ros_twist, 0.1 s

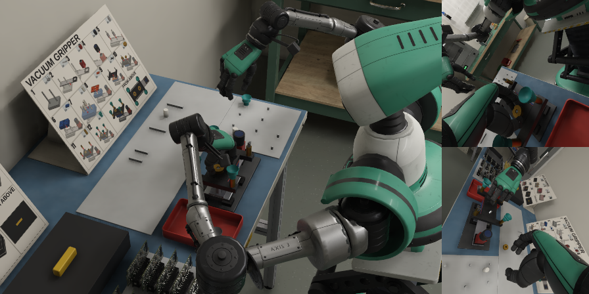R 478 -186 172, 14 -9 -99, 49 87 -1, 37, tips 15 21 124, 23 73 125, 7 73 126, -10 40 66, -21 39 59. L 439 47 108, 15 -7 -99, 42 91 0, 20, tips 14 -31 123, 24 -66 125, 6 -65 125, -10 -40 63, -21 -40 57. Base. Camera 28 1088 1169, 27 -70 -66, -93 -36 0

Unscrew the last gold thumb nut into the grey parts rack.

right_twist: {linear: {x: 0.000, y: 0.000, z: 0.000}, angular: {x: 0.00, y: 0.00, z: 0.00}}
right_gripper: {position: 0.037}
right_thumb: {thumb_x: 0.000, thumb_y: 0.000, thumb_z: 0.000}
right_index: {index_x: 0.000, index_y: 0.000, index_z: 0.000}
right_middle: {middle_x: 0.000, middle_y: 0.000, middle_z: 0.000}
right_ring: {ring_x: 0.000, ring_y: 0.000, ring_z: 0.000}
right_little: {little_x: 0.000, little_y: 0.000, little_z: 0.000}
left_twist: {linear: {x: -0.013, y: -0.007, z: 0.001}, angular: {x: 0.05, y: 0.04, z: 2.07}}
left_gripper: {position: 0.005}
left_thumb: {thumb_x: 0.000, thumb_y: 0.000, thumb_z: 0.000}
left_index: {index_x: -0.009, index_y: 0.014, index_z: 0.005}
left_middle: {middle_x: 0.003, middle_y: 0.020, middle_z: 0.005}
left_ring: {ring_x: 0.001, ring_y: 0.004, ring_z: -0.012}
left_little: {little_x: 0.000, little_y: 0.000, little_z: 0.000}
cmd_vel: {linear: {x: 0.000, y: 0.000}, angular: {z: 0.00}}
